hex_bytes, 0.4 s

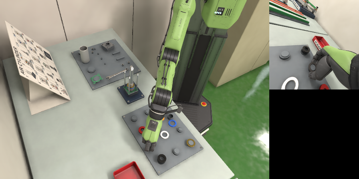R 102 860 414, 0 100 1, -38 0 -93, 34, tips 15 23 125, 24 71 126, 6 72 125, -10 41 62. Base. Camera 881, 2 77 64, 100 -3 0

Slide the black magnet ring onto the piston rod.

7FA80362D800800800CE5800800800800800800800800800800800800800800800
